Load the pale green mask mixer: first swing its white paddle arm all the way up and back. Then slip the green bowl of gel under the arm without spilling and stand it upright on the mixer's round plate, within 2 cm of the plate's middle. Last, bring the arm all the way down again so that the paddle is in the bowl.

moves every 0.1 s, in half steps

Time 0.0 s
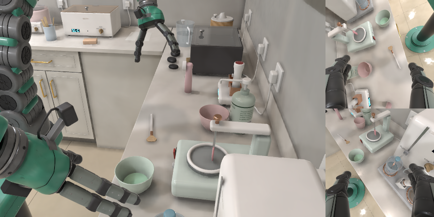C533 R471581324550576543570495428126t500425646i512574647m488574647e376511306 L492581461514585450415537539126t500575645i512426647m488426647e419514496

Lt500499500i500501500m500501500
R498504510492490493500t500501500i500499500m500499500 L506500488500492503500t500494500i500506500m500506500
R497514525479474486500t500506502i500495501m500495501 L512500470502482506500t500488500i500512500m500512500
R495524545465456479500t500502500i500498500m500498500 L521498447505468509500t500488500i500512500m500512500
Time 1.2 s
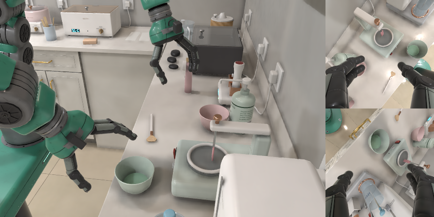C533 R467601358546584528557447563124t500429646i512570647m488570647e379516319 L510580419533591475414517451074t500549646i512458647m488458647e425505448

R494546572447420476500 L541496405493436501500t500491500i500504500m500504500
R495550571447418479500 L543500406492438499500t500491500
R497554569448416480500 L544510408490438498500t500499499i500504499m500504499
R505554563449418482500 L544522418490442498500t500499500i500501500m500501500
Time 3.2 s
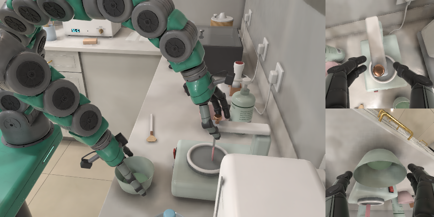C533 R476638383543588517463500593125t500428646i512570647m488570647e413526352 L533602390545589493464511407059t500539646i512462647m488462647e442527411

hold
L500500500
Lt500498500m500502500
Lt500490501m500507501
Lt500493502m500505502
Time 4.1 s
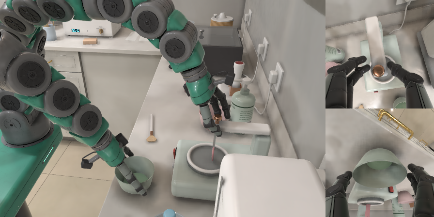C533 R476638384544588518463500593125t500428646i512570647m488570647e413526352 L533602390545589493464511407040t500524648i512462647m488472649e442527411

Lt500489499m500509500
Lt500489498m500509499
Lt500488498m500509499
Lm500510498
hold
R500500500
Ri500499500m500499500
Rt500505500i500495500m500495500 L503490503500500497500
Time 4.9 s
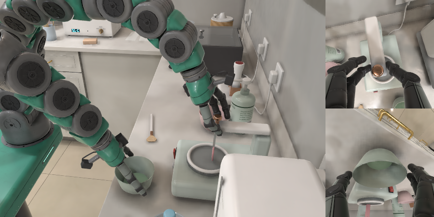C533 R476638384543588518463500593125t500428646i512570647m488570647e413526352 L533602390545589493464511407035t500521649i512462647m488476650e442527410

Ri500495500m500495500 L503472503501500494500
Ri500495500m500495500 L508450501500500490500
Rt500503500i500495500m500495500 L518432501497500487500
Ri500495500m500495500 L530424499497500484500
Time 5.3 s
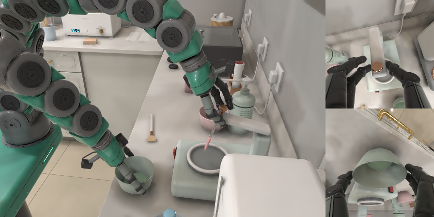C533 R476638384543588518463500593113t500434646i512564647m488564647e413526352 L535593389550586492464512407035t500521649i512462647m488476650e439524411

Rt500503500i500495500m500495500 L542426497497498484500
Rt500503500i500495500m500495500 L555432494497498484500
Rt500503500i500495500m500495500 L565438494498500481500
Rt500503500i500495500m500495500 L566456493497500484500
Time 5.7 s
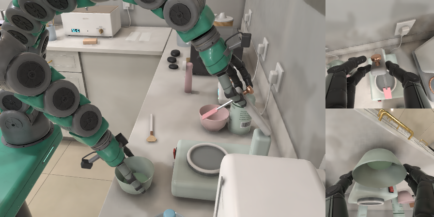C533 R476638384544588517463500593103t500437646i512558647m488558647e413526352 L545578388559580491466515407035t500521649i512462647m488476650e444523414

Rt500504500i500495500m500499500 L565468494497500484500
Rt500499500i500495500 L553478496497500487500
Rt500501500i500499500m500498500 L537488498498500491500
Rt500508501i500494501m500492501 L523492500
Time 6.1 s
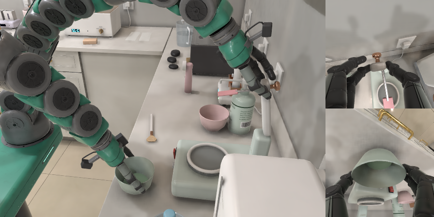C533 R476638384544588517463500593102t500437646i512555646m488558646e413526352 L557573386565575490468516407035t500521649i512462647m488476650e453527416

Rt500517501i500490501m500487501
Rt500520501i500486501m500485501
Rm500485501
Ri500484500m500483501
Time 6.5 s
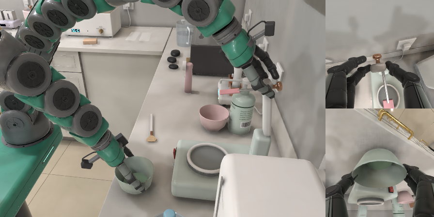C533 R476638384543588518463500593097t500442646i512555647m488557647e413526352 L558573386566575490468516407035t500521649i512462647m488476650e453527416

R500486500
R500468500m500482500
R506444501 L504500505
R513426500
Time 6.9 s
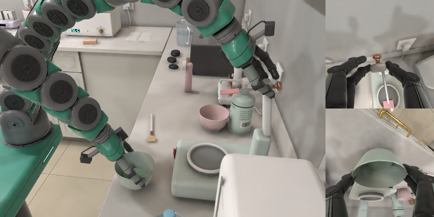C533 R477633384544588518463500593097t500441645i512554647m488557646e410523348 L558573386566574490468516407035t500521649i512462647m488476650e453527416

R527418504
R541420506 L503500503
R543436506
R541450506
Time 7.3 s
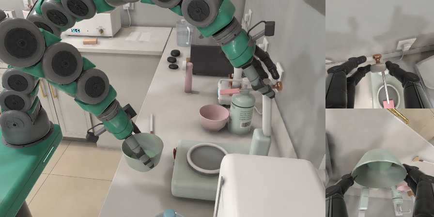C533 R484615384543588518463499593097t500441645i512554647m488556646e411520340 L558573386566574490468516407035t500521649i512462647m488476650e453527416

R528472506
hold
hold
hold
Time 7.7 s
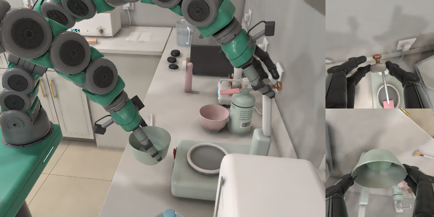C533 R487612385543588518463500593097t500441645i512554647m488556646e413519340 L558573386566574490468516407035t500521649i512462647m488476650e453527416

R503498500
R520498502
R541500506
R564502510
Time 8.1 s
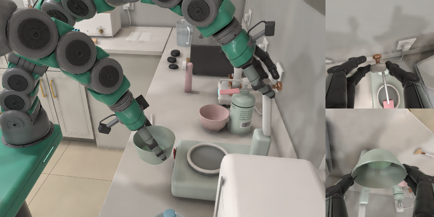C533 R490612385543588518463500593097t500441645i512554647m488556646e416520341 L558573386566574490468516407035t500521649i512462647m488476650e453527416

R583502513
R591504514499498498500
R597502514
R597504514500498497500
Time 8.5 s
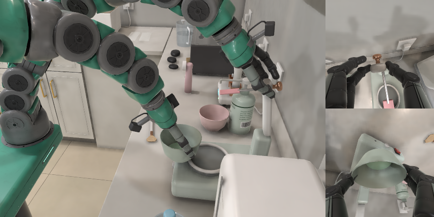C533 R508612388542589518461499592097t500441645i512554647m488556646e432526344 L558573386566574490468516407035t500521649i512462647m488476650e453527416

R593504513
R576516511
R556524509
R531528506
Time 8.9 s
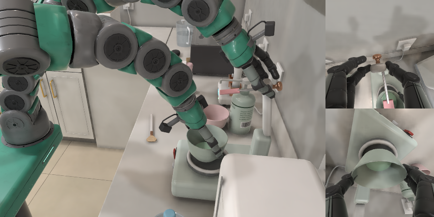C533 R526616390542589519461499592097t500441645i512554647m488556646e444533349 L558573386566574490468516407035t500521649i512462647m488476650e453527416

R514520501
R506510501
R500504500499500498500
hold
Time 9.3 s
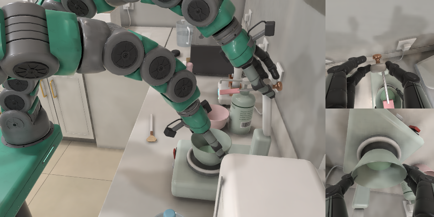C533 R528618391543588519461500592097t500441645i512554647m488556646e446534351 L558573386566574490468516407035t500521649i512462647m488476650e453527416

hold
hold
hold
Rt500513501i500488500m500487501
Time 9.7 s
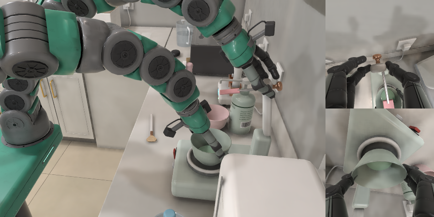C533 R528618391543588518461500592097t500441645i512554647m488556646e445534351 L558573386566574490468516407035t500521649i512462647m488476650e453527416

R499502498t500504501i500496501m500496501
Rt500499500i500501500m500501500
Rt500499500i500501500m500501500
Rt500499500i500502500m500502500
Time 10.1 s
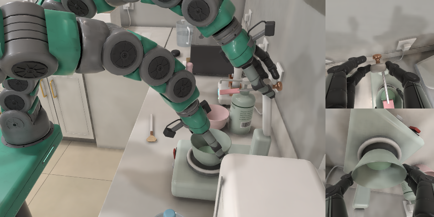C533 R528619390543588518461500592101t500439645i512556647m488558646e445534350 L558573386566574490468516407035t500521649i512462647m488476650e453527416

R498500501t500499500i500502500m500502500
R493498498t500495500i500507500m500506500
R482494494t500493501i500512500m500510500
R467486485t500490501i500512501m500511501
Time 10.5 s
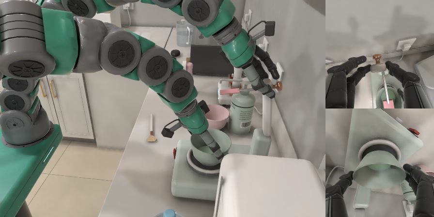C533 R526618390543588518461500592112t500434645i512563647m488564647e444533349 L558573386566574490468516407035t500521649i512462647m488476650e453527416

R454480481t500494501i500511500m500510500
R439474472t500494500
R427472467
R421464463
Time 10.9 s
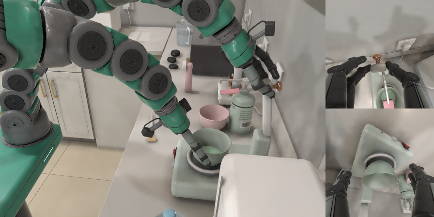C533 R513613384544588518461501592126t500425646i512574647m488574646e433526342 L558573386566574490468516407035t500521649i512462647m488476650e453527417

R421468466
R429468470
R439476475e446488456
R455480480
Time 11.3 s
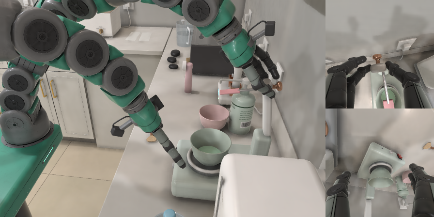C533 R498607378544588518461501592126t500425646i512574647m488574646e418521334 L558573386566574490468516407035t500521649i512462647m488476650e453527417

R470486486
R485494494
hold
hold
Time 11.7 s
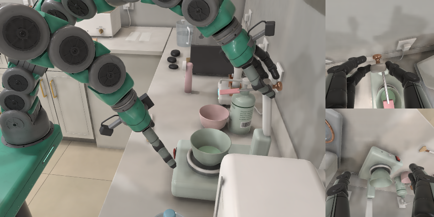C533 R494605376544588518461500592126t500425646i512574647m488574646e414520331 L558573386566574490468516407035t500521649i512462647m488476650e453527417

hold
L485504507501500502500
L465510508502500506500
L445520511502500512500
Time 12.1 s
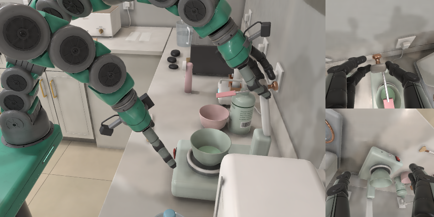C533 R494605376543588518461500592126t500425646i512574647m488574646e415521331 L554573386565575490467516407035t500521649i512462647m488476650e450526416

L433534513501500514500
L432550514504500517500
L438560512504498517500
L449570510504498517500
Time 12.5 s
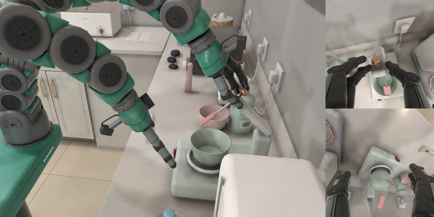C533 R494605376543588518461500592126t500425646i512574647m488574646e415521331 L540583388557582491466513407035t500521649i512462647m488476650e440522413

L459576510504500517500
L472574507504500517500
L484566505504498515500
L493548503503500510500
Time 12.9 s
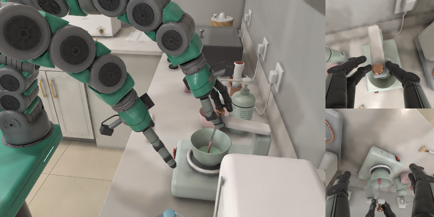C533 R494605376543588518461500592126t500425646i512574647m488574646e415520331 L534598389548587493464512407035t500521649i512462647m488476650e440525411

L498534504501500507500
L498518504
hold
hold
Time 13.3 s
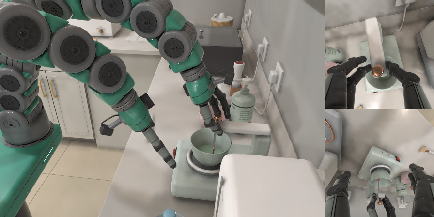C533 R494605376543588518461500592126t500425646i512574647m488574646e415520331 L533602389546589492464511407034t500520649i512462647m488476650e441527411

Lt500492498m500507498
Lt500497499m500503499
L500504503t500501500m500499500
L500504503501500502500t500501500i500498500m500499500
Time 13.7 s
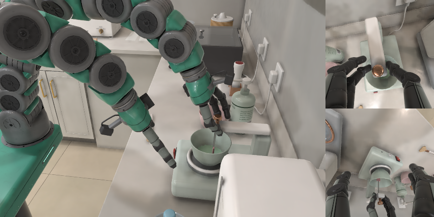C533 R494605376543588518461500592126t500425646i512574647m488574646e415520331 L533602390546589493464511407036t500522649i512462647m488475650e441527411

Lt500501500i500497500m500498500
L500500503t500502500i500496500m500497500
L497492503t500505499i500494500m500494499
L491482502t500514497i500489500m500491498
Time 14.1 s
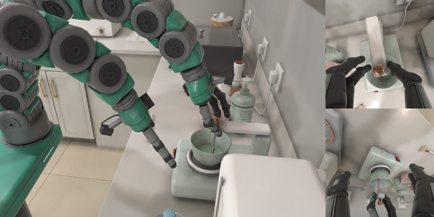C533 R494605376543588518461500592126t500425646i512574647m488574646e415520331 L533602390545589493464511407042t500525649i512459647m488473650e441526411

L480466501t500518495i500485500m500489497
L470450504t500517497i500483500m500487498
L458434506t500509499i500489500
L449428507i500496499
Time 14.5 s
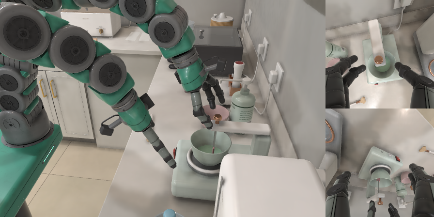C533 R494605376543588518461500592126t500425646i512574647m488574646e415521331 L527592391546589493464511407076t500544645i512441647m488459647e434521412

L445434508i500502500m500498500
L449446507t500499500i500504500
L461458506i500504500
L474474506i500505500
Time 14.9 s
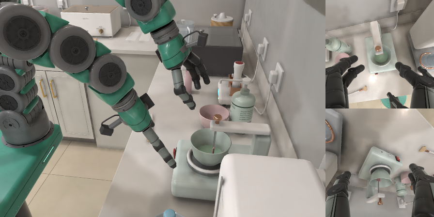C533 R494605376543588518461500592126t500425646i512574647m488574646e415521331 L516579392546589493464511407076t500544645i512444647m488457647e423513413

L487490503i500505500
Li500505500
Li500505500
Li500505500
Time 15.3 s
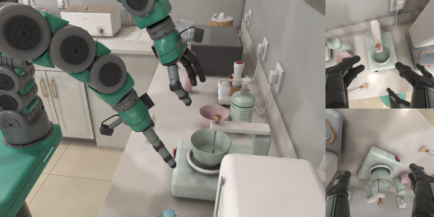C533 R494605376543588518461500592126t500425646i512574647m488574646e415520331 L515578393545589493464511407073t500544645i512450647m488457647e422513413

Li500505500
Li500505500
Li500505500
Li500504500
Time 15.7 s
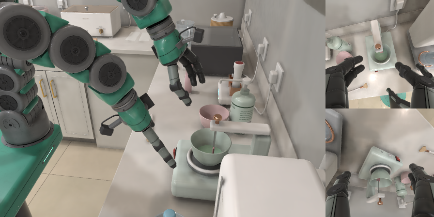C533 R494605376543588518461500592126t500425646i512574647m488574646e415520331 L515578393545589493464511407070t500544645i512455647m488457647e422513413

hold
hold
hold
hold
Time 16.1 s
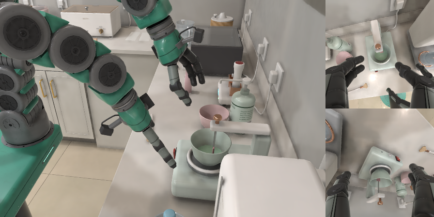C533 R494605376543588518461500592126t500425646i512574647m488574646e415520331 L515578393545589493464511407069t500544645i512457647m488457647e422513413

hold
hold
hold
hold
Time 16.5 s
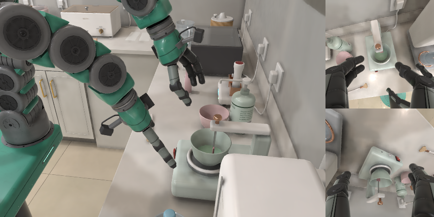C533 R494605376543588518461500592126t500425646i512574647m488574646e415520331 L515578393545589493464511407069t500544645i512457647m488457647e422513413

done
